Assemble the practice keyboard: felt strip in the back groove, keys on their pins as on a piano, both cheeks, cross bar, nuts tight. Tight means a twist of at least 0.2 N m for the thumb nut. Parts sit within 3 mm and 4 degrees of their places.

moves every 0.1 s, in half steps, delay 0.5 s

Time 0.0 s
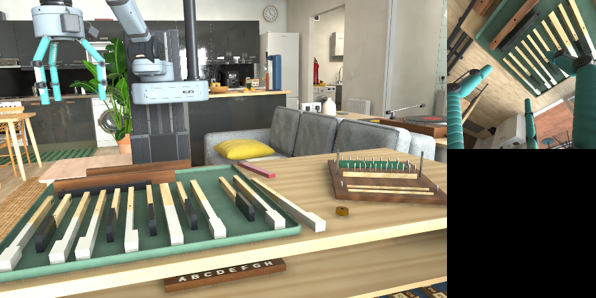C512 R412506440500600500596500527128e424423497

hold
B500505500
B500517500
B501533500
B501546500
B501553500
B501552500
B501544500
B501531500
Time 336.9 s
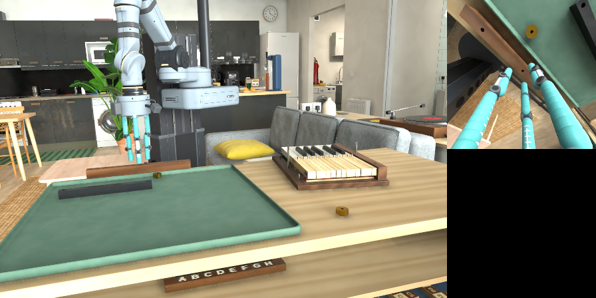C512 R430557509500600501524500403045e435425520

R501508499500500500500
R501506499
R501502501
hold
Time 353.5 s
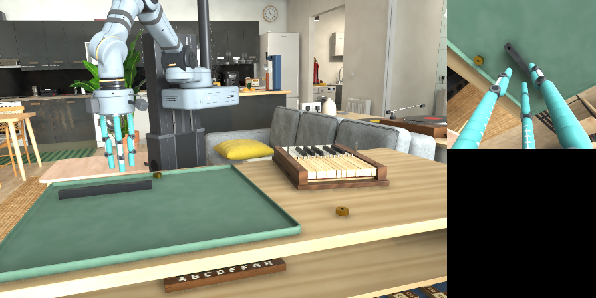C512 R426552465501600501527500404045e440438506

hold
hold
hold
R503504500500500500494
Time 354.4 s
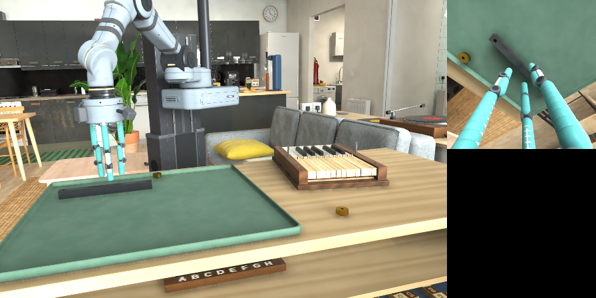C512 R423556464500600500525500403043e438442504

R499514501
R499510499
R499508499
R499506499
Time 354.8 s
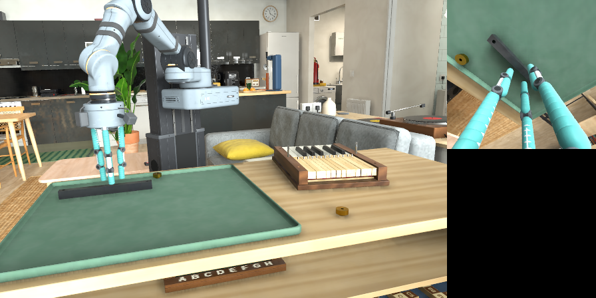C512 R423559464500600500524500403039e438443504

R500504500
hold
R500500500
hold
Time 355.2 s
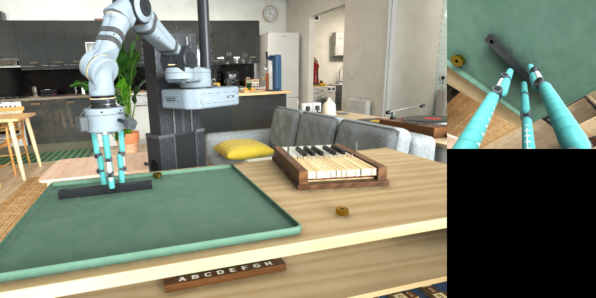C512 R423562464500600500524500403039e437445503

hold
hold
R500500500500500500480
hold
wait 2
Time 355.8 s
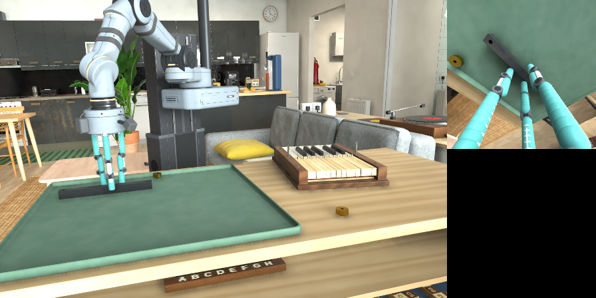C512 R423562464500600500524500403039e437446502

hold
hold
hold
hold
hold
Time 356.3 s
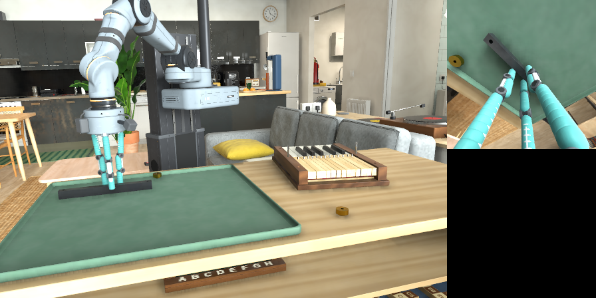C512 R423562464500600500524500403029e437446502

hold
R500492500
R501484501
R501476501
R504470501
R526466508
R553464516
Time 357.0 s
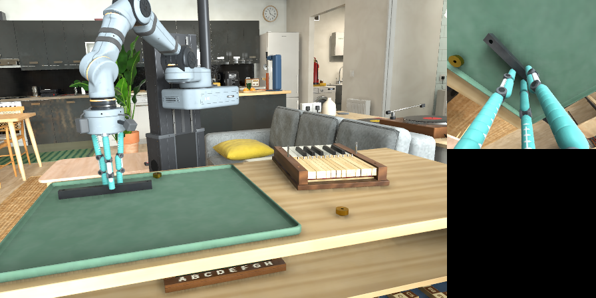C512 R423562464500600500524500403027e437446502

R570460519501502501500e543454518
R577458520501504501500
R579468521501504499500
R583480522501504499500
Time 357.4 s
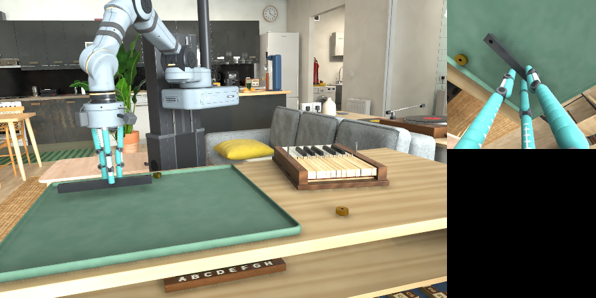C512 R424557464500600500524500403027e440441505

R587486524501504499500
R589488525501504499500
R586488525500504500500
R583488528501504501500
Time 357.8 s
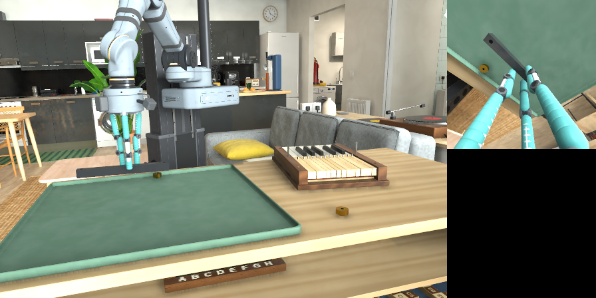C512 R437549468499600499523500403027e448433508

R583488528503504500500
R584488527501504499500
R584490527500504500500
R587492527500504500500
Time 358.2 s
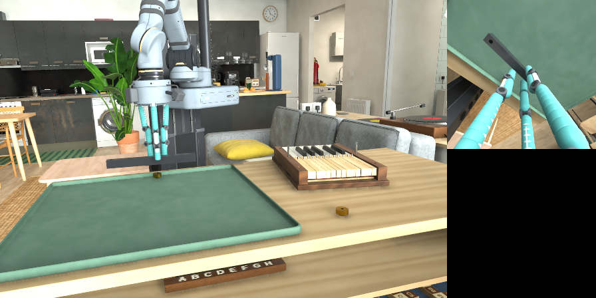C512 R458545473500600499519500402027e463426512

R592490528501504499500
R592488528501504499500
R586490525500504500500
R581492521500504500500
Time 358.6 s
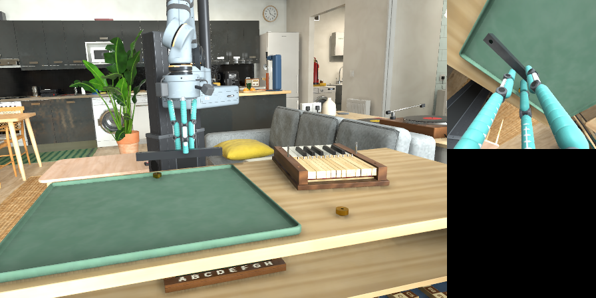C512 R474543478500600500516500401027e473423515

R583494522501504499500
R584496524
R589498522
R590500521500502500500
